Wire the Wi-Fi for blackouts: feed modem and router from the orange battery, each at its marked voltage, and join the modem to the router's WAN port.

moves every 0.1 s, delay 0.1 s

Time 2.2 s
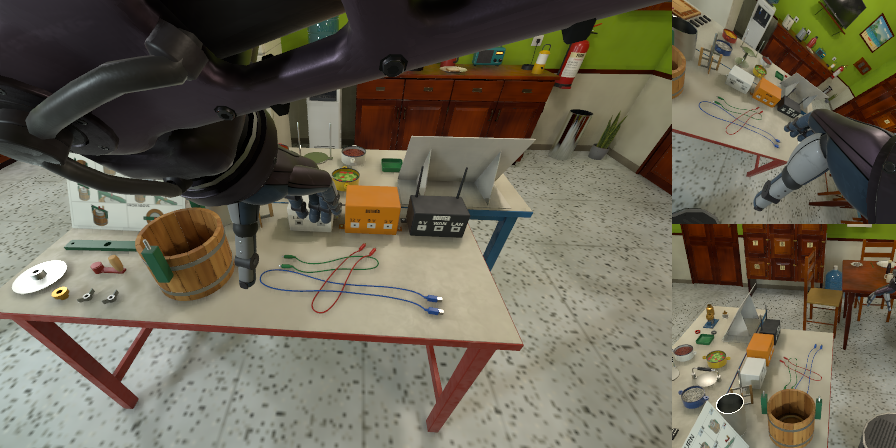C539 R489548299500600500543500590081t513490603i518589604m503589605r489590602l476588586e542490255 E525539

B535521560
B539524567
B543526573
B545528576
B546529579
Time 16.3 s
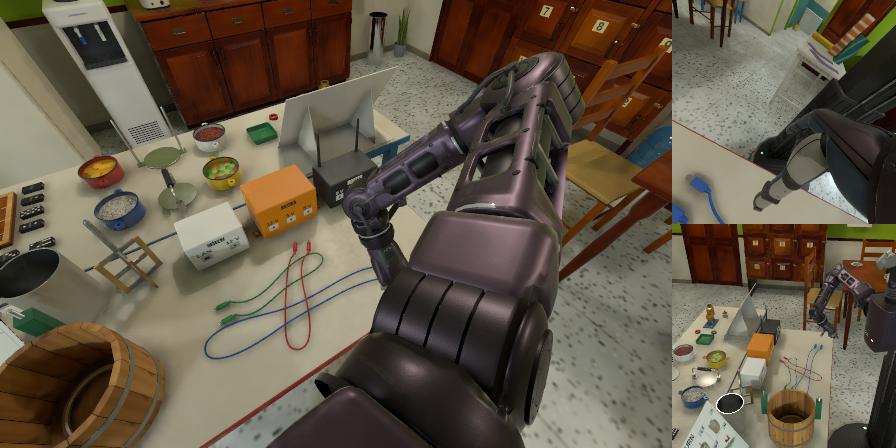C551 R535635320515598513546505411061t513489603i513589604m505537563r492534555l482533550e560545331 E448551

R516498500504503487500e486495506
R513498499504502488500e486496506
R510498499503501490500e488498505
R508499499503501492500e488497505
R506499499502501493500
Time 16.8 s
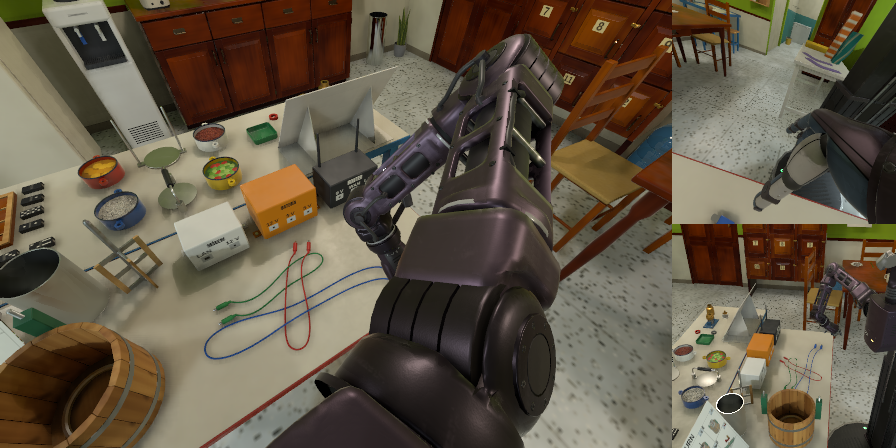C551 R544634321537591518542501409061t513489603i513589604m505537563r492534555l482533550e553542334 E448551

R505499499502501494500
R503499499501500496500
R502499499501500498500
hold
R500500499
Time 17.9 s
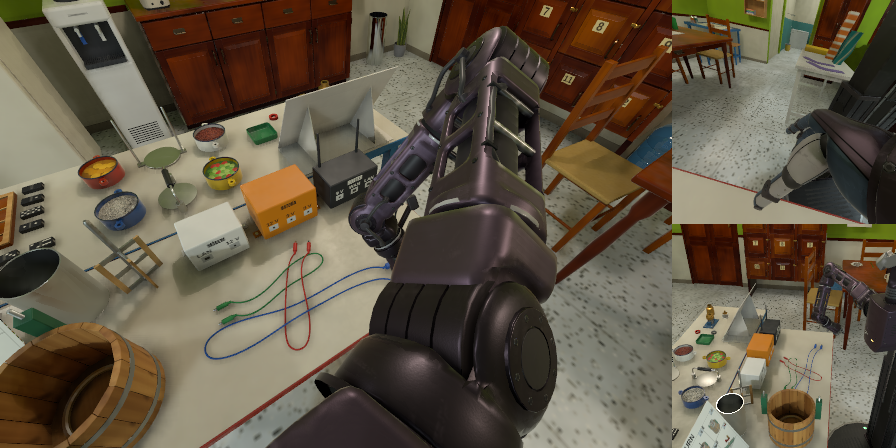C551 R551635321545587521541500409056t513492604i513585605m505537563r492534555l482533550e550540335 E448551

R536530489501498503500t500510500i500488500
R531537486503498504500t500512500i500487500
R516542491504498503500t500513500i500487500e542546478
R501541498505499502500t500511500i500490500e551562465
R490529504504501500500t500508500i500495500e536554469
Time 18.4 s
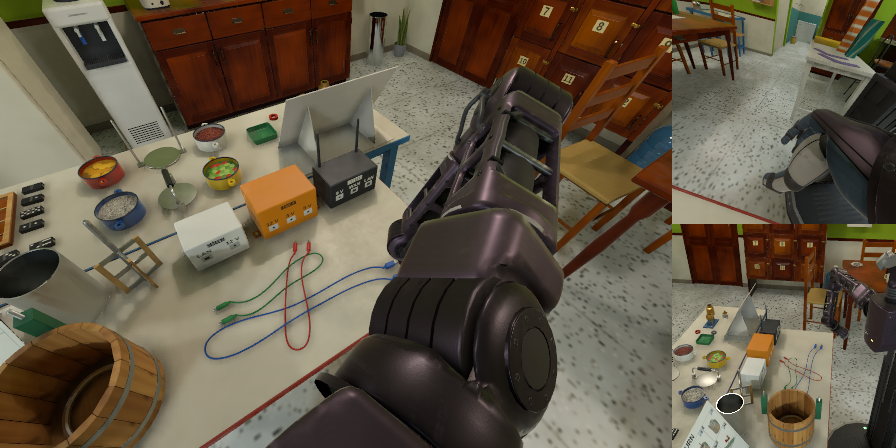C551 R566651317540589524544505410026t513512605i513565605m505537563r492534555l482533550e563553330 E448551

R485513507501501499500t500501500i500496500e510533486
R482505508499500498500t501515496i502481495m500500498r500500498l500500498e493516502
R483504509499500498500t500505499i500494499m500500499r500501500l500500499e486510508
R485504509t501518495i502485495m500500498r500501498l500500498e484506510
R486504508499501499500t499494502i498511503m500500501r500500501l500500501e483504511
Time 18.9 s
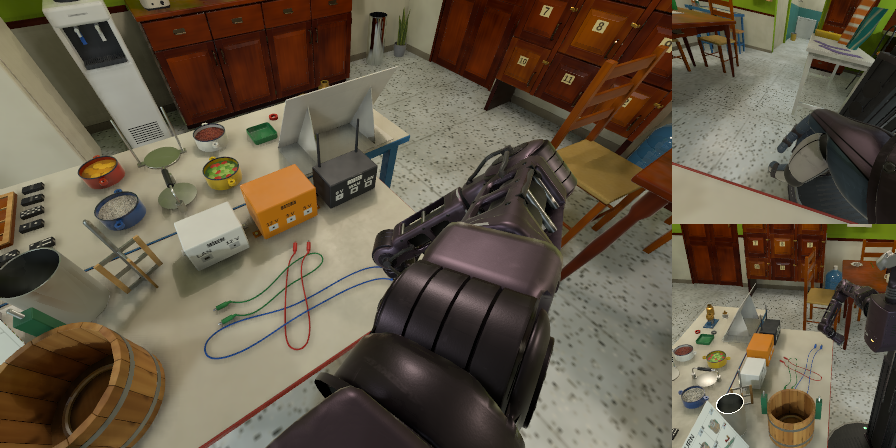C551 R560660320541588525543506410004t513526603i514548603m505537561r492534554l482533549e569570324 E448551

R484503509499501499500e481503512
R481502512499501499500i498512503e477503513
R479502514499501499500e476502513
R479502514499500498500e475502512
R478501514498500498500e473502512
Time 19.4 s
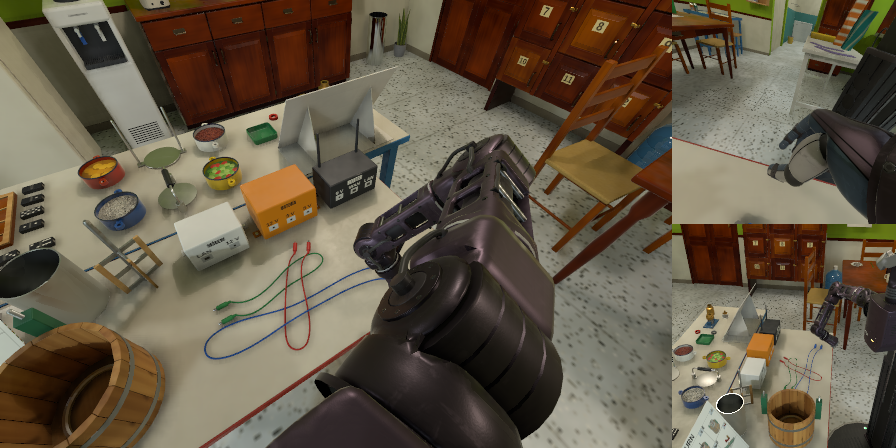C551 R552662326543587523542503409014t512521605i513558606m505537562r492534555l482533550e558571330 E448551

R474500517e468501513
R470499521499501499500e467500512
R473498520e469499510
R480497515e477499507
R489498508
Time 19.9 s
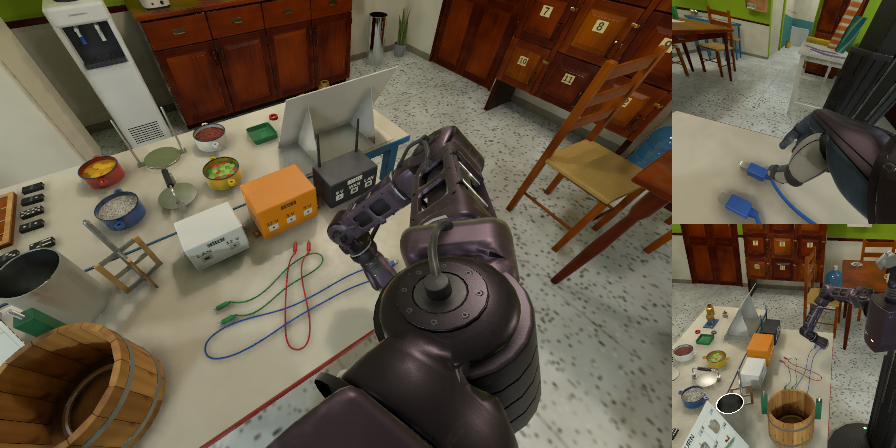C551 R539662335545587520541500409015t512520605i512558606m505537562r492534555l482533550e543572336 E448551

hold
hold
hold
hold
R505503501e499500500
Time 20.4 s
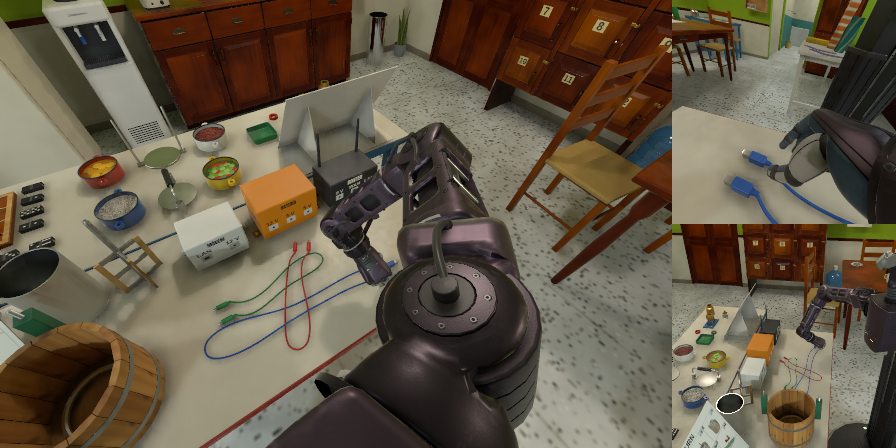C551 R536661337545587521541500409015t512520605i512558606m505537562r492534555l482533550e540571337 E448551

R511506503e497499501
R516509505500499500500
R517511507
R513512504
R506511501500499500500
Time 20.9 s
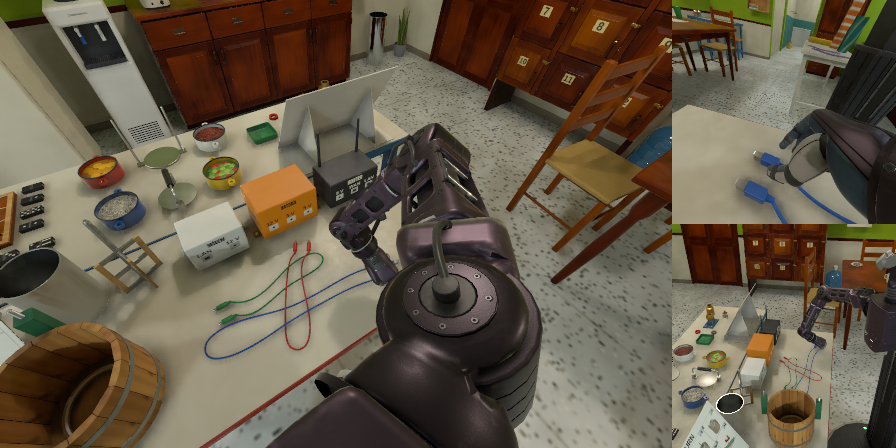C551 R542665340545587521542500409015t512520605i512558606m505537562r492534555l482533550e540572336 E448551

R501509500
R499506500
hold
hold
R500500499
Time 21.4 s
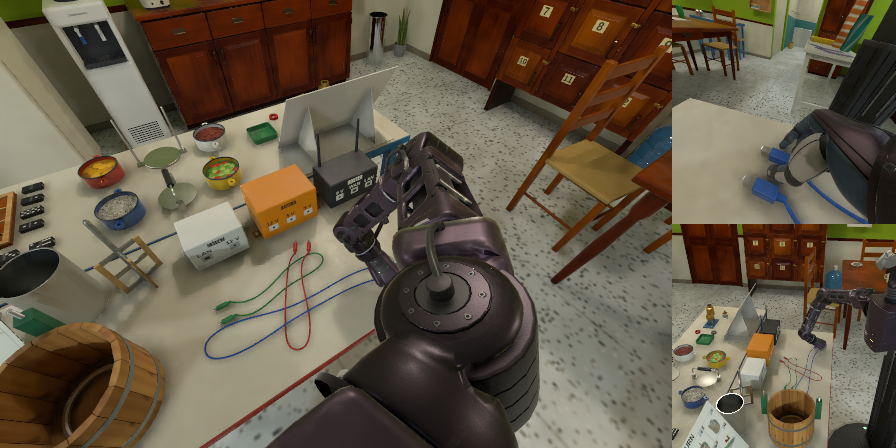C551 R544669340545587521543500410015t512520605i512558606m505537562r492534555l482533550e538575336 E448551

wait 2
Rt500507500i500494500
hold
Ri500494500
Rt500506500i501494500
Rt500506500i501494500
Rt499506500i501494500
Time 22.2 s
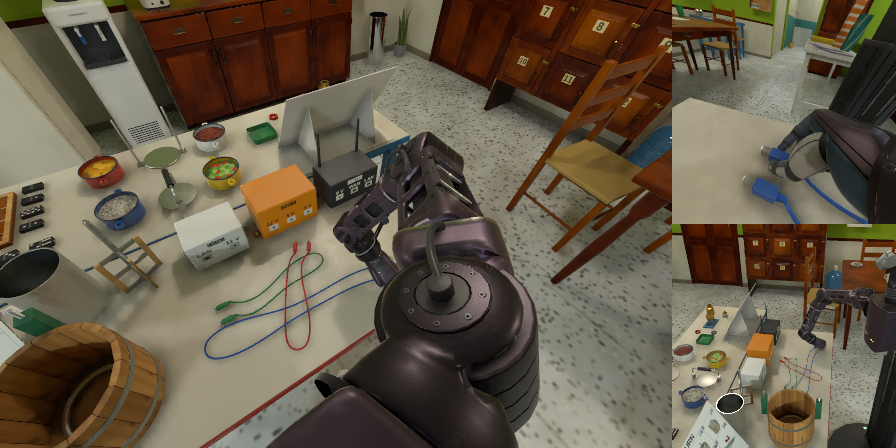C551 R544669340545587521543500410005t513526605i513552606m505537562r492534555l482533550e538575336 E448551

Rt500506498i501495498
Rt500514495i502487495m500500498r500500498l500500498
Rt502521490i504479490m500500497l501500498
Rt501517493i503484493r500500497
Rt500510496i502489496m500500497l501501498
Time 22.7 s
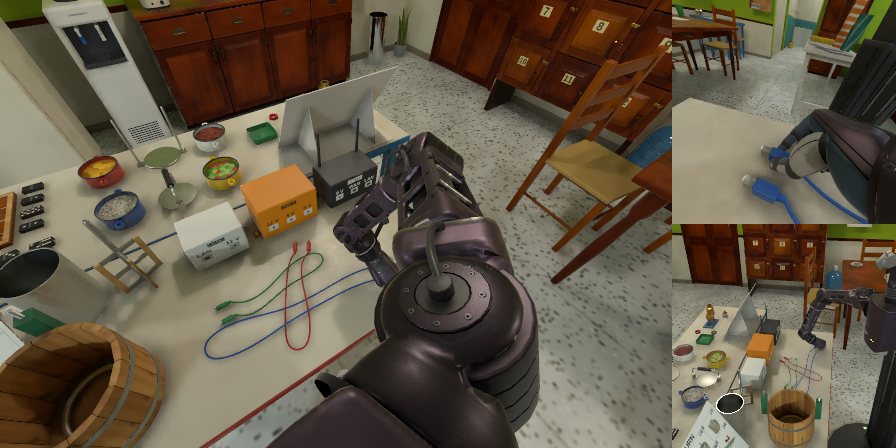C551 R544669340545587521543500410001t513529605i513549606m505537561r492534554l482533549e538575336 E448551

Rt500510497m500500497r500500498l501500498
Rr500500498
Rm500500497r500500498l500500498
hold
Rt501511497m500500497r500500498l500500498
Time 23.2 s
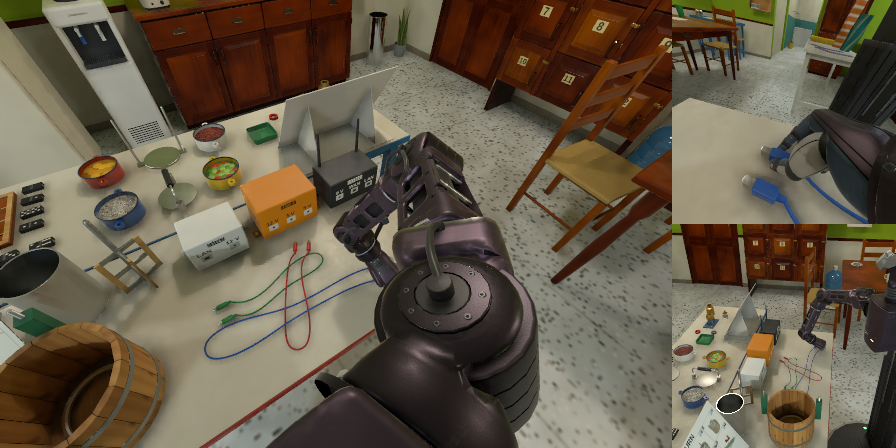C551 R544669340545587521543500410002t513528605i513549605m506537556r492534551l483533546e538575336 E448551

hold
hold
Rm500501498r500501498l500501499
hold
R500499500
hold
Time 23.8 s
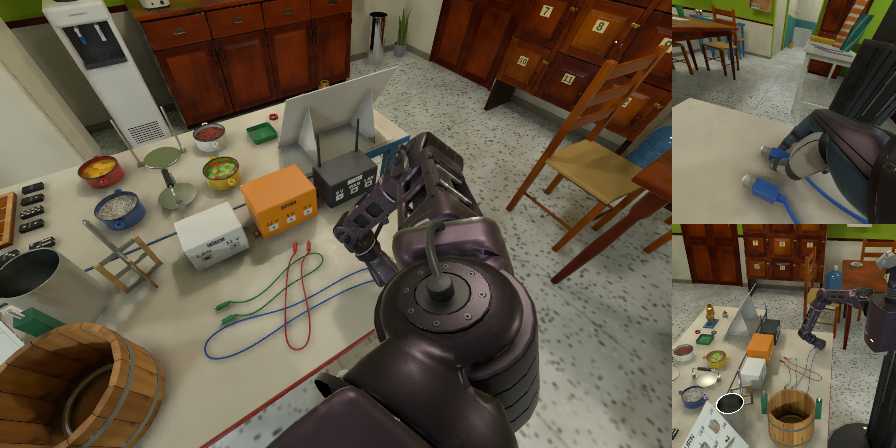C551 R544669340545587521543500410002t513529605i513549605m506538553r492534548l482534544e538575336 E448551

hold
hold
R496494499502498501500
R491488500504495503500
R483484501507491506500
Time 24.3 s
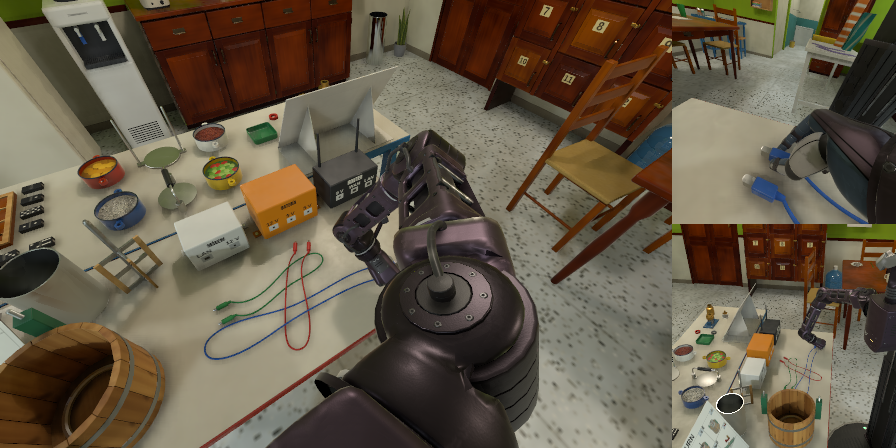C551 R543668341544587523544502410002t513528605i513549605m506538553r492534548l482534544e538574336 E448551

R477483501508489509500
R472484502509488511500
R470487503509488511500
R468489503509488511500t502511496i501490496r499501499l500501499
R468489502509488512500
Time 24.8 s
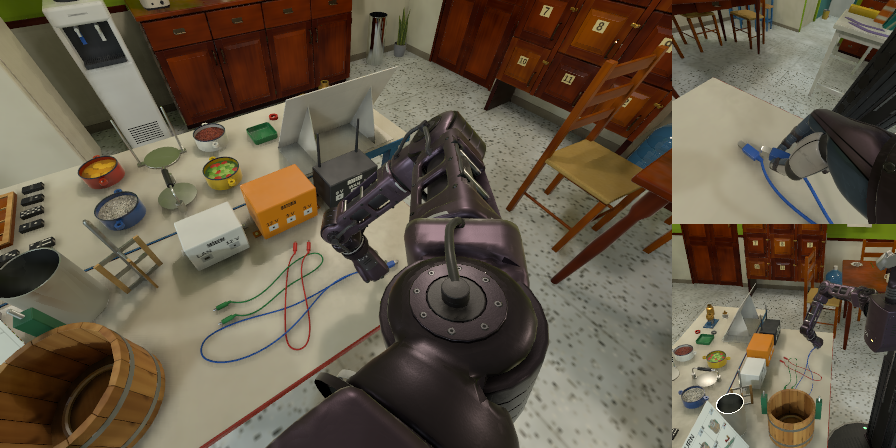C551 R529660343522587543559523423002t513528605i513549605m506538553r492534548l482534544e543567337 E448551

R469491502508488512500
R470492502508488513500
R471493501508488513500
R472494500508488513500
R472495501508487513500
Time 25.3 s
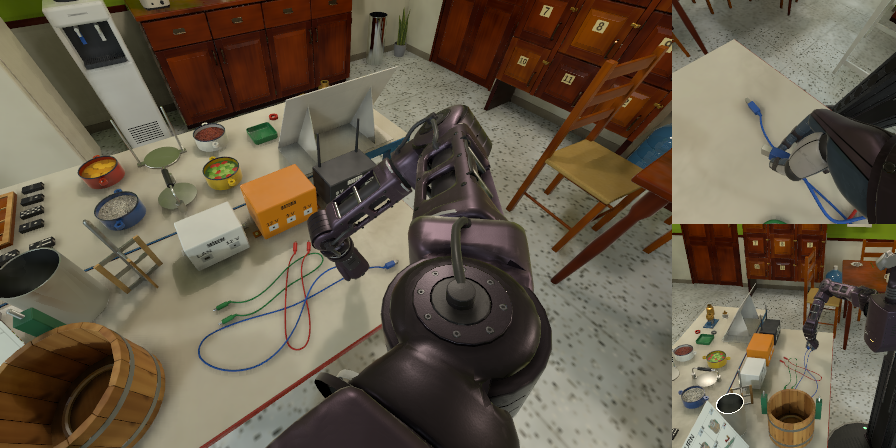C551 R512656345492581557566548442002t514529604i513549605m506538553r491535547l482535543e544564337 E448551

R473497501508487513500e498497501
R474497500508488513500e498500500
R473497500507487513500t501510497r500501500e500500500
R475498500507487513500t501511496i502488496e502503499
R475499500507487513500t501510497i502489497
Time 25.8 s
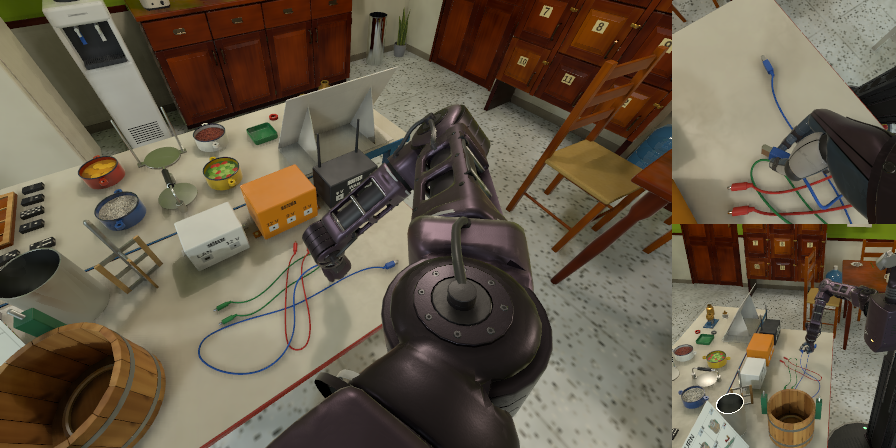C551 R497654346461568562563569465002t514529604i513549605m506538553r491536547l482535543e544564337 E448551

R475500499506486513500t501513496i502487496
R475500499506486512500t501515495i502485494e503509497
R475500499506486512500t501517494i503483493
R475501498505486512500t502519493i504481492
R477501495502488510500t502521492i504479491e510516493
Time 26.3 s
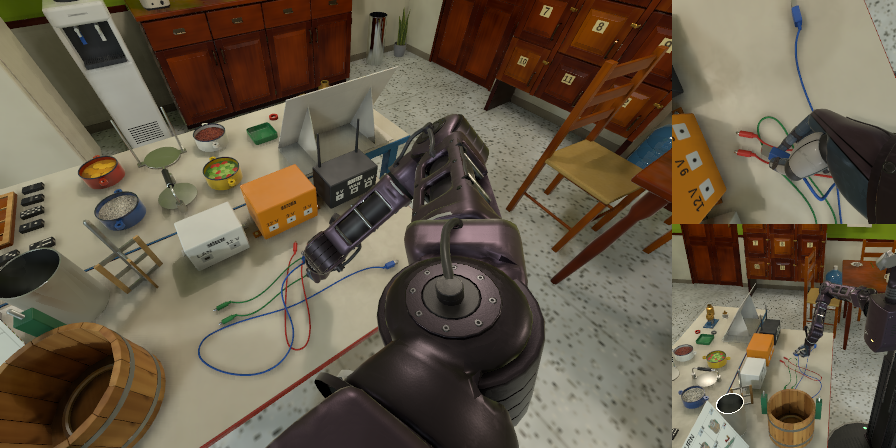C551 R483654346433549556552585487002t514529604i513549605m506538552r491536547l482535543e544568336 E448551

R484500497501491507500t502522491i504478490e521523487
R489499499502493506500e525527483
R490499500503493505500e522526482
R487500500502492506500e518527481
R480499500502489509500t502519492i503480491e512524483
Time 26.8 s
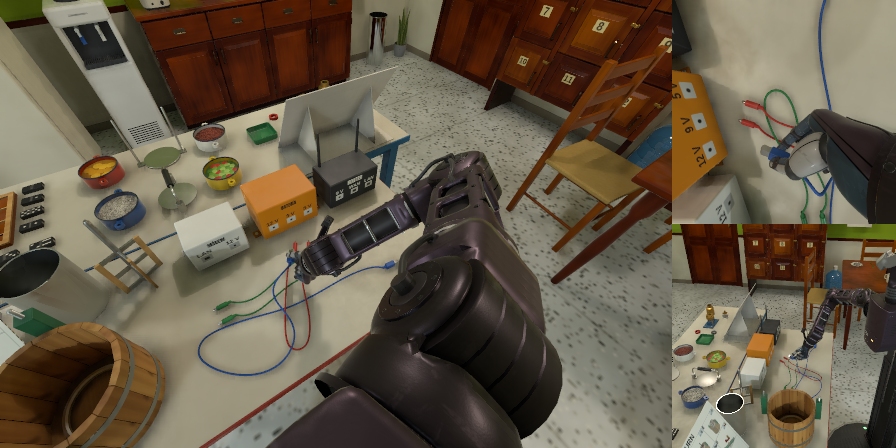C551 R475654345420539546543590498001t514529604i514549606m506538552r491536547l482535543e552579330 E448551

R472498499502486511500t502520492i503479490e503518490
R465497497501485512500t502521491i504478489
R460498496500485512500
R454499495498484512500i504478490
R450501494497484511500
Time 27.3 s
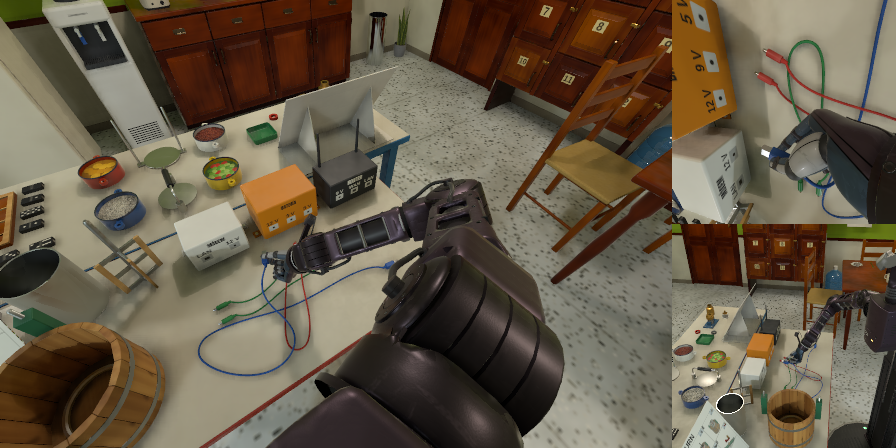C551 R458652343405521524523597507001t514529604i513549605m506538552r491536547l482535543e552588326 E448551

R447503493496485510500
R448505493495487509500
R454506494495489508500
R463506496496492506500
R473504497498494504500
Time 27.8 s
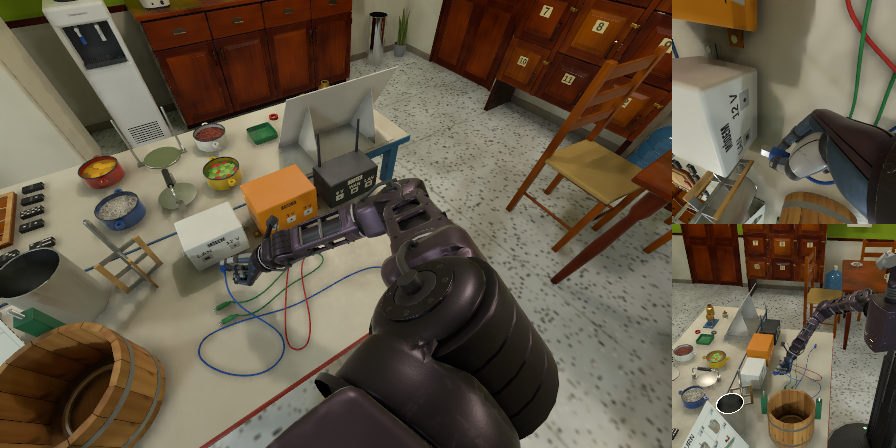C551 R432654339400505500505600502001t514530604i514549606m506538552r491536547l482535543e532592330 E448551

R482502498499496503500
R492500499t501518493i503480491
Rt501512496i502486494
Rt500509497i501489496
hold
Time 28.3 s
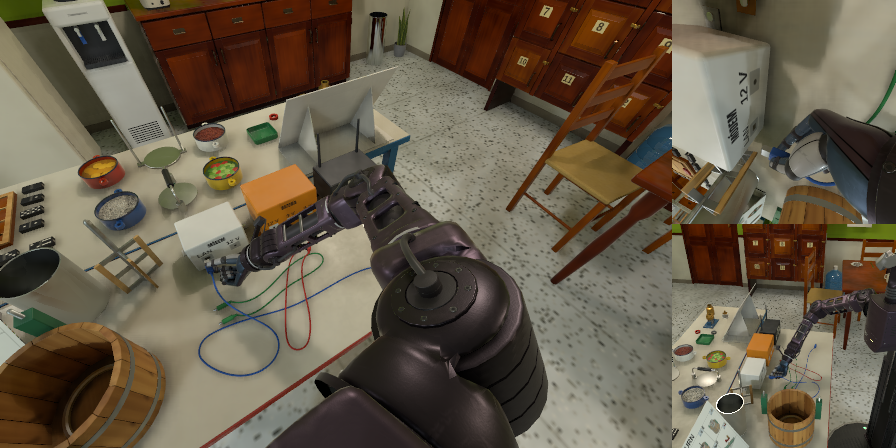C551 R426655339400501495501600501002t514529604i514549605m506538552r491536547l482535543e519587332 E448551

Rt501510497
hold
hold
R499505500
R498511502499500499500
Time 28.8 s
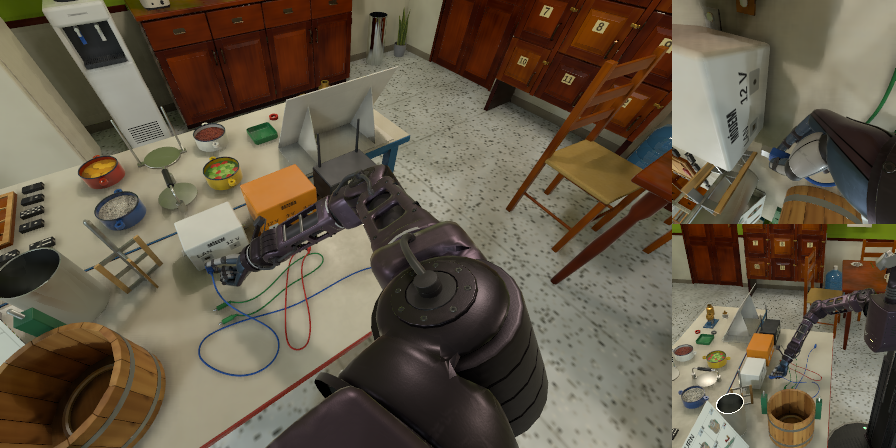C551 R426655339400501495501600501002t514528605i513549605m506538552r491536547l482535543e519587332 E448551

R497515504
R495516507499499500500
R496512506
R496505505500499500500
R498501504
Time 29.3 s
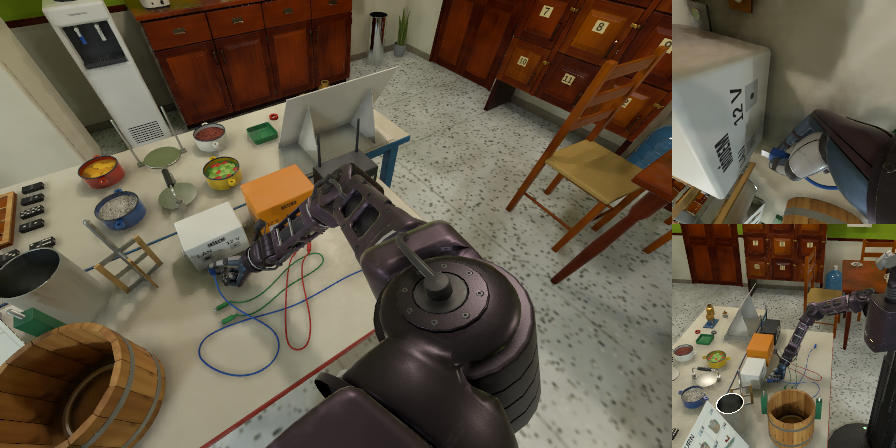C551 R425662342400502494502600499002t514528605i513549605m506538552r491536547l482535543e509586332 E448551

R497499504
R497500504
R496499504
R497499504
R497499503
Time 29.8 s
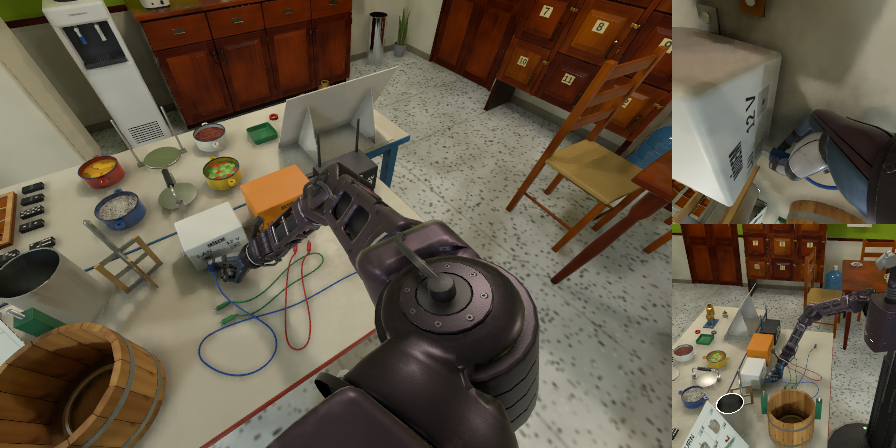C551 R423662345400502493502600499002t514528605i513549605m506538552r491536547l482535543e505585331 E448551

R498500502
R498500502
hold
R499499501
R499499501
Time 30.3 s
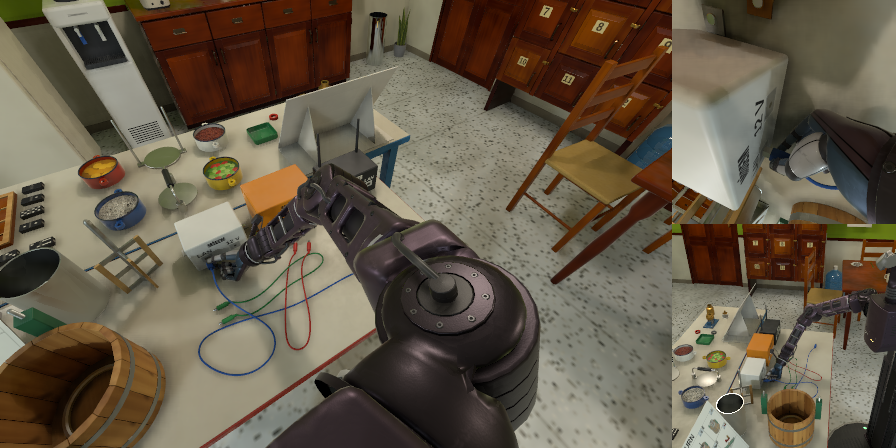C551 R422663346400502493502600499002t513528605i513549605m506538552r491536547l482535543e502585330 E448551

Rt502512497i502488496
Rt502514496i502486495
Rt503516494i503484493
Rt503518493i503482492
Rt504520492i504480491
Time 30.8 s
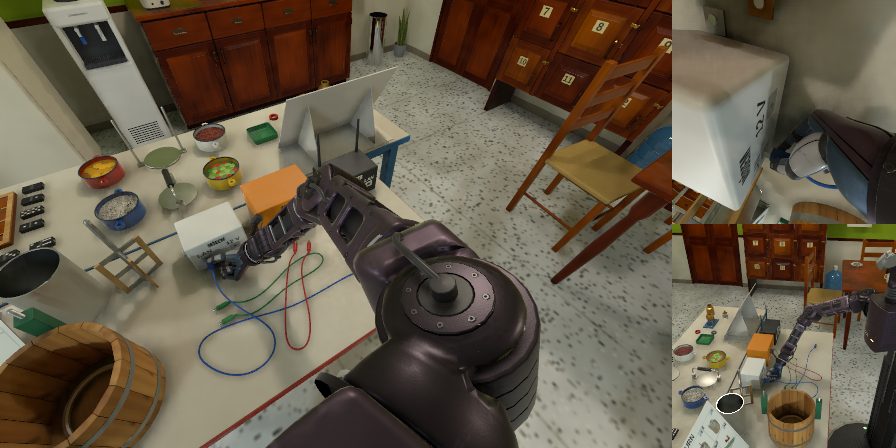C551 R422663347400502493502600499002t513529605i513549605m506538552r491536547l482535543e502585330 E448551

Rt504522491i505478490
Ri504478490
hold
R499499500
R498499502
R497499503
R496499504
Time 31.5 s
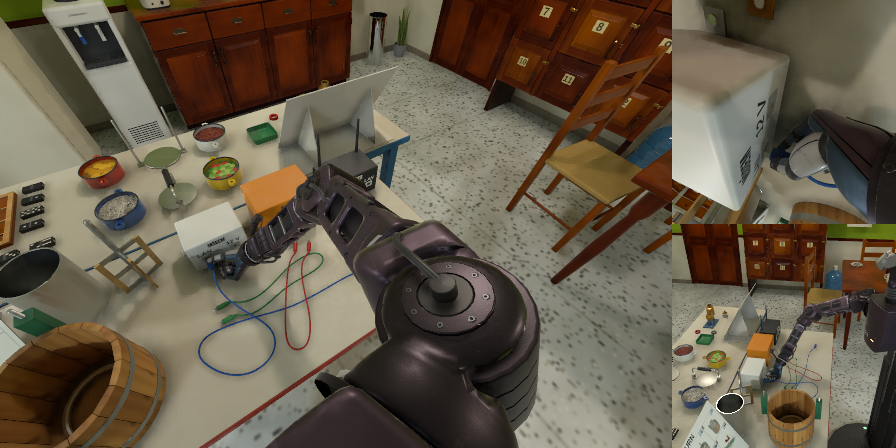C551 R422663347400502493502600499001t513530604i514549605m506538552r491536547l482535543e502585330 E448551

R496498504
R496498505
R495499505
R495499506
R495499506
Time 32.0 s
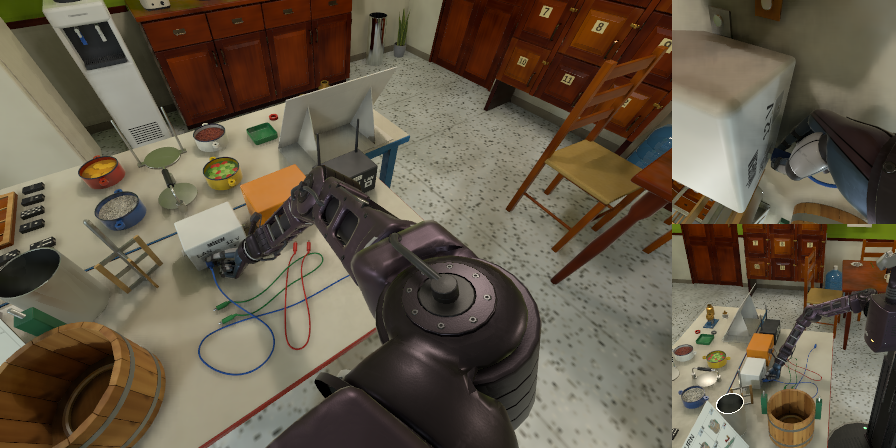C551 R421663348400502493502600499001t512530604i514549605m506538552r491536547l482535543e499585330 E448551

Rt507521491
hold
hold
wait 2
R496499503499501499500
R497498502t509521491
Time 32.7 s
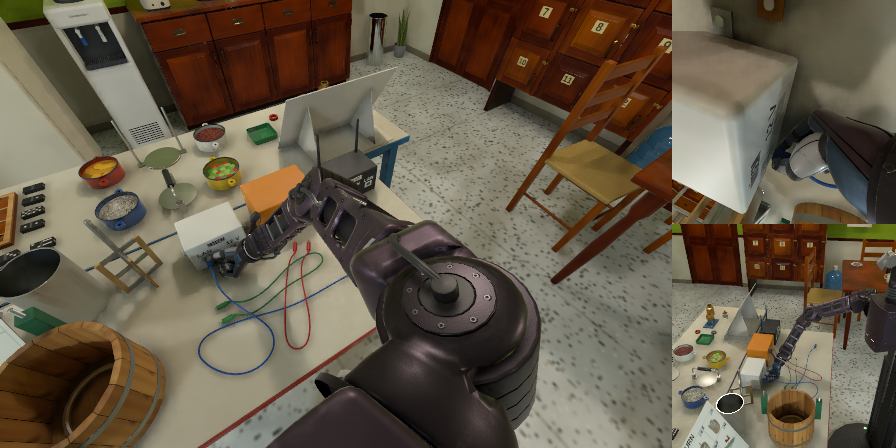C551 R420663349400502493502600499001t511530604i514549605m506538552r491536547l482535543e498586330 E448551

R497498502498501498500
R497498501e500498501
R496498502499500499500e499500500
R496499503
R495499505
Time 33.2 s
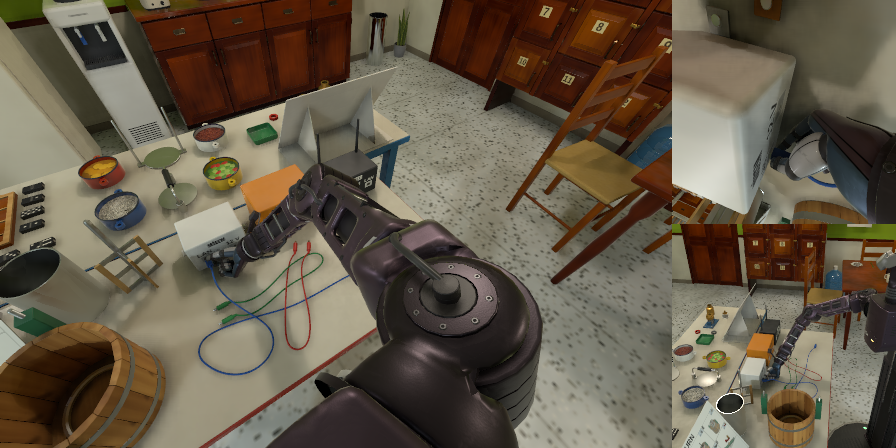C551 R420662348400504493504600496001t513530604i514549606m506538552r491536547l482535543e499584330 E448551

R495499505
R496499504
hold
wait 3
R497499502t504511497i501488496
R498499500t500499500i500499500
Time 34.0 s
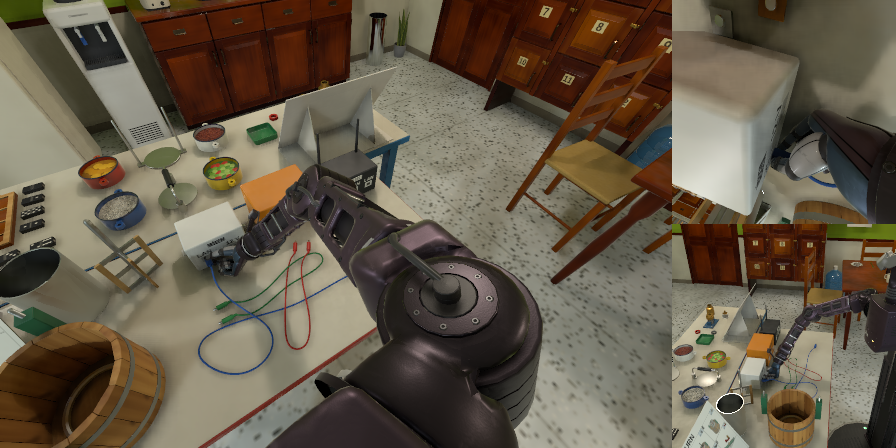C551 R420662349400504493504600496001t513530604i514549606m506538552r491536547l482535543e497584330 E448551

Rt500498500i500502500
R499499499t501496500i501504500
R504498499t501492500i500508499m500500502r500500501l500500501
R510498498t501492500i500508499m500497504r500499504l501498502
R517497499i499505500m500498506r500499503l500498504
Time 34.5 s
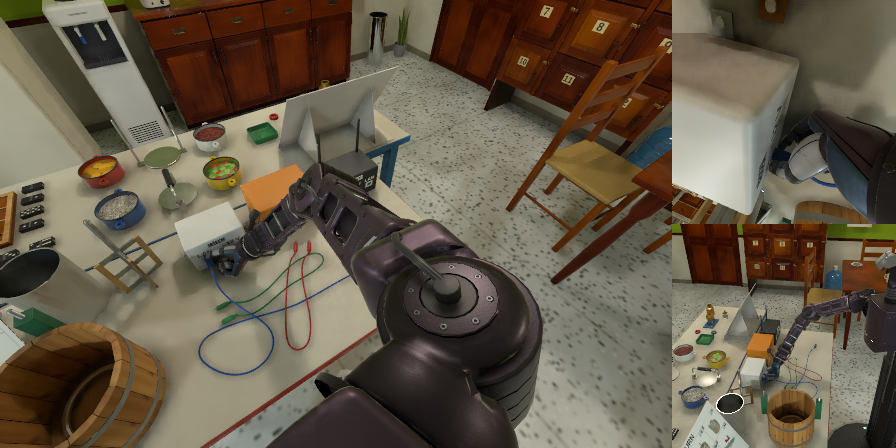C551 R421662349400504493504600496010t513524604i514556605m506538553r491536548l482535543e499584330 E448551

R521496498t500498500m500499506r500499505l500499503
R521491496m500501505r500500503l500500502
R520486492m500501504r500500503l500501503
R519484482
R518486472r500500502l500500501
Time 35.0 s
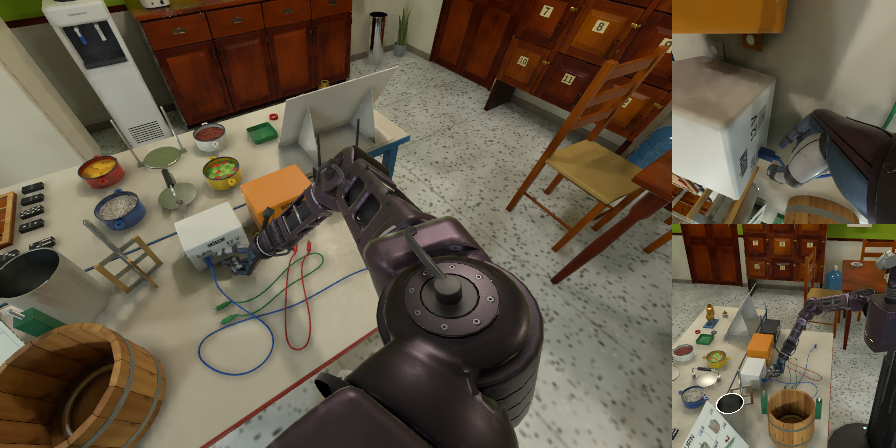C551 R431658347400504494505600496015t513520604i513559606m506536561r491535553l482534548e511580335 E448551

R516487467l500500501
R515487466
R512489471r500499501l501500501
R509491477
R504494487
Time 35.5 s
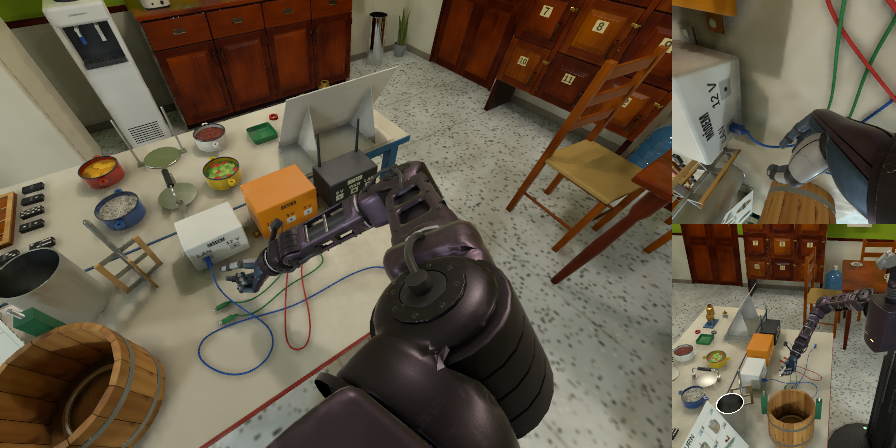C551 R439652332400505493505600496015t513520604i513559606m506537562r491534555l482534549e532586333 E448551

R501497494l500499501
hold
hold
hold
R499499498499500501500
R496497495496501502500
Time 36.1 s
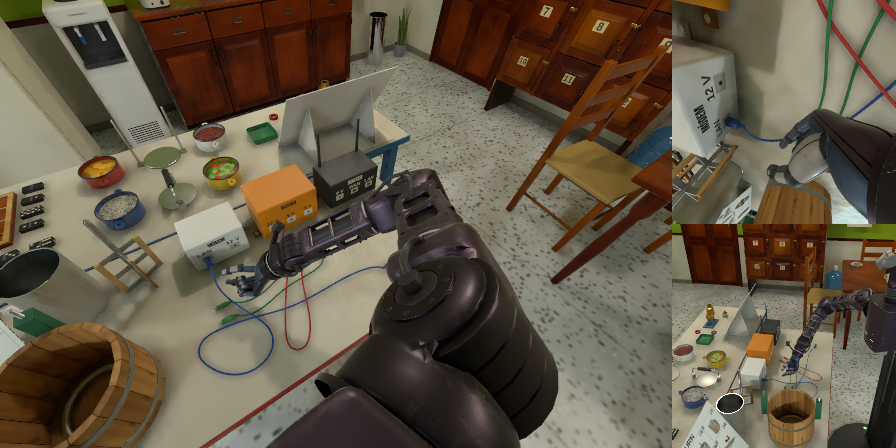C551 R439651330400504493504600496015t513520604i513559606m506537562r491534556l482533550e537588331 E448551

R492492490491503506500
R487486484485506510500
R484479480478509514500
R483472481472512518500
R483466485467516521500e507520485
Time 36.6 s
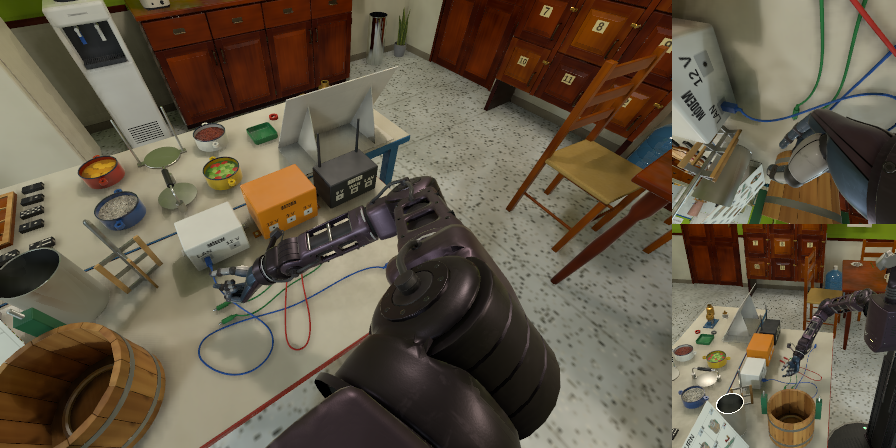C551 R435645325400490502490596475015t513520604i513559606m506537562r491534556l482533550e537591329 E448551

R487462495462520524500e509523482
R495460508458526526500e512524479
R507464522456530527500e516524475
R522472536455535527500e520523471
R539484548454540526500e523522467
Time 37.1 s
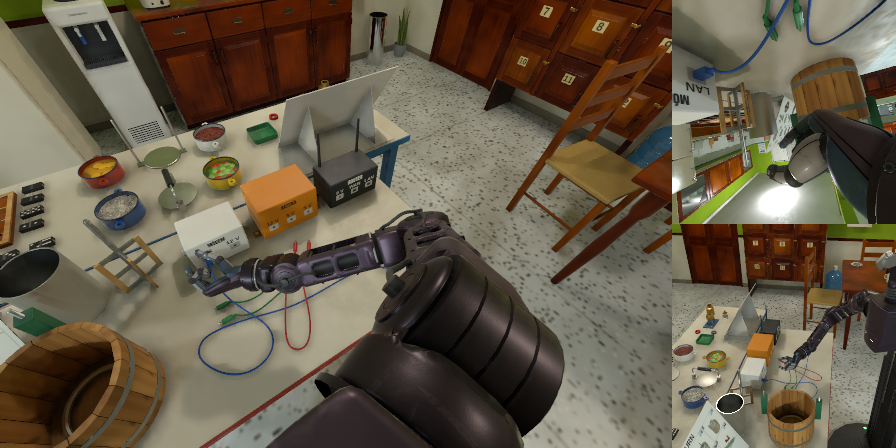C551 R431626328422470554438548438015t513520604i513559606m506537562r491534556l482533550e542603319 E448551

R556499554454544524500e527520464
R573514553456546521500e529517461
R586527545458547518500e531512460
R596535533461547514500e531507460
R601538519465546511500e531503461
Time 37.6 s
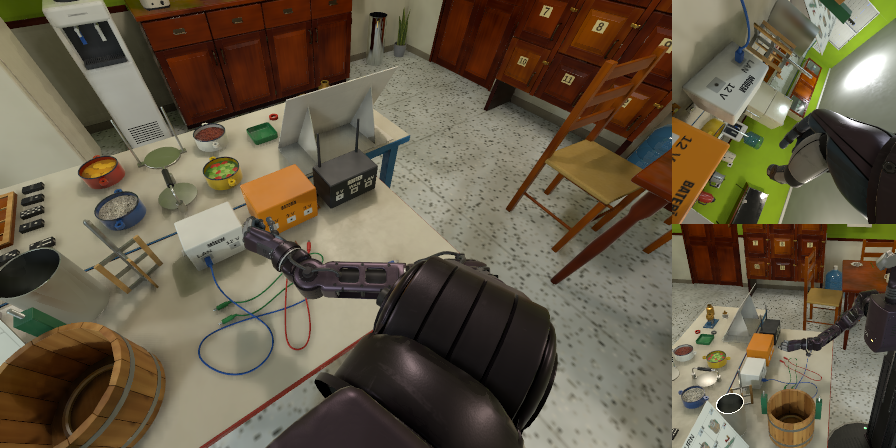C551 R464629355490517598402481494015t513520604i513559606m506537562r491534556l482533550e556611302 E448551

R599536505469543508500e529499463
R594532494472540505500e526496465
R584526485476535503500
R571520481480530502500
R557513481484524501500
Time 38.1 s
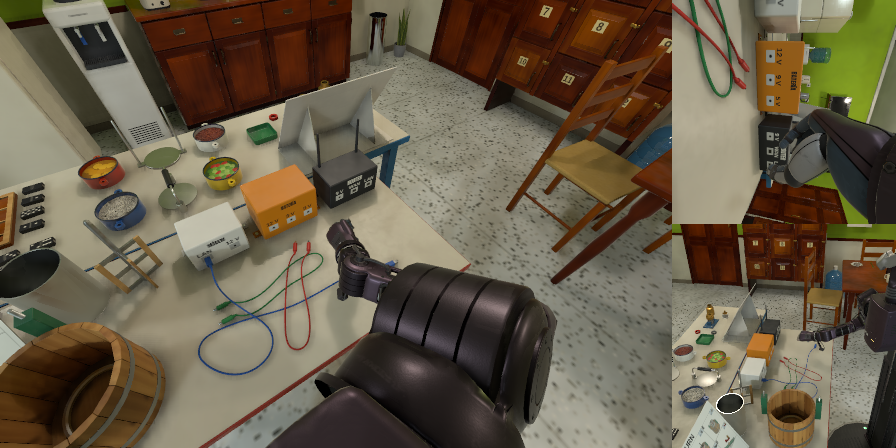C551 R515648356545566560429485569015t513520604i513559606m506537562r491534556l482533550e571610283 E448551

R542508484488518500500
R527504488492512499500
R513502493496507499500
hold
hold
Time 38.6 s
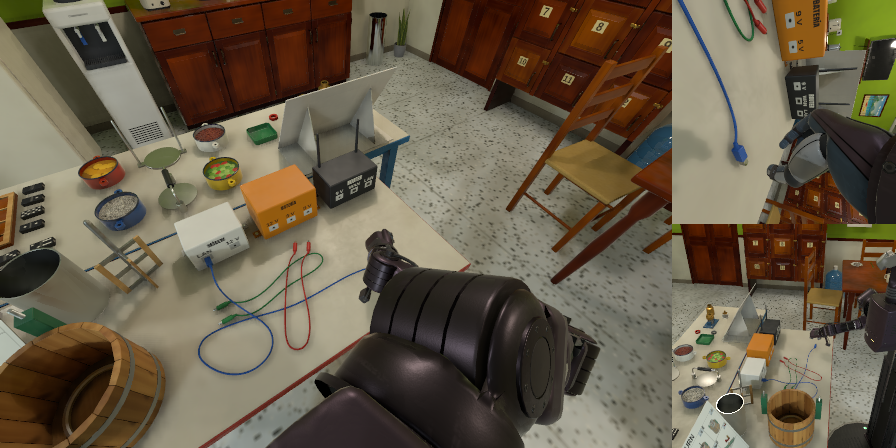C551 R536653348558576531452500588015t513520604i513559606m506537562r491534556l482533550e577607276 E448551

R499500500
hold
hold
R499506500
R499514500
R499518500
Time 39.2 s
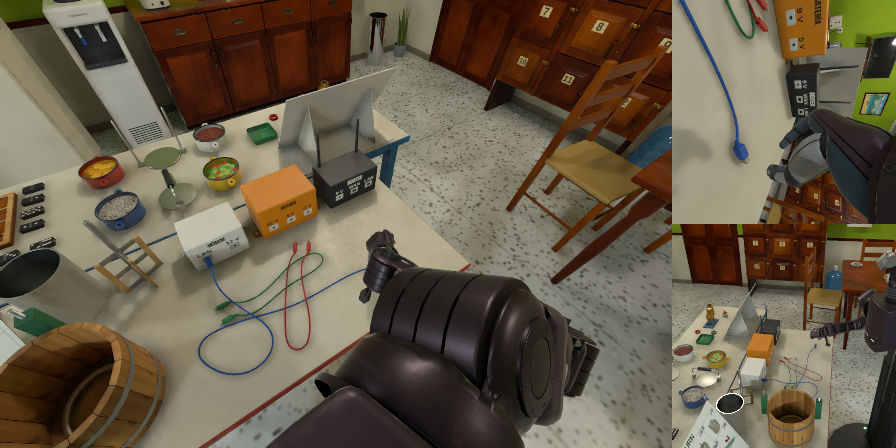C551 R536654348558575531453500588015t513520604i513559606m506537562r491534556l482533550e576607276 E448551

R499516500
R499511499
hold
hold
hold
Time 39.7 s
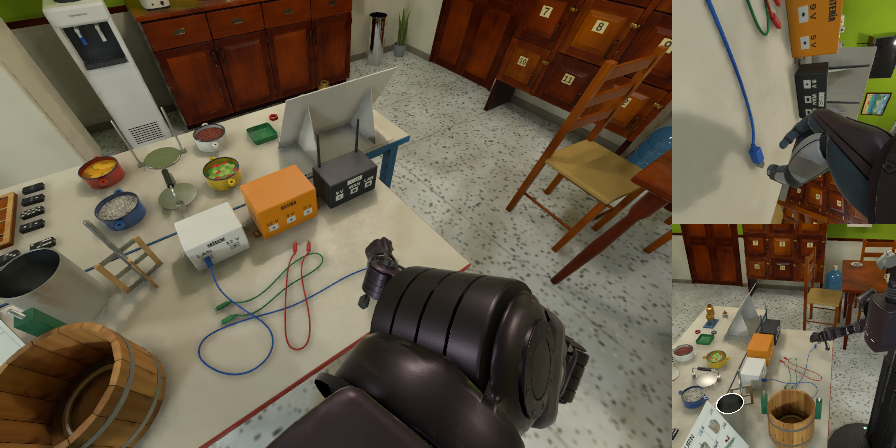C551 R536660348558575531453500588015t513520604i513559606m506537562r491534556l482533550e574610274 E448551

hold
R501504502
R503509504500501500500
R504514505500502500500
R505516505500502500500
R503515503500502500500e495504502
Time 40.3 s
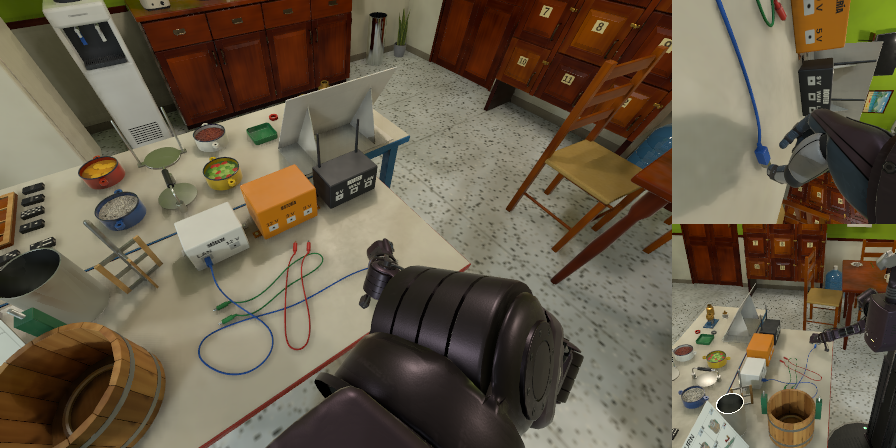C551 R538665349558575530454500589015t513520604i513559606m506537562r491534556l482533550e573611275 E448551

R500511501500503500500e495505502
R499508500e495504501
R499505499500502500500
R499503499
R499501500
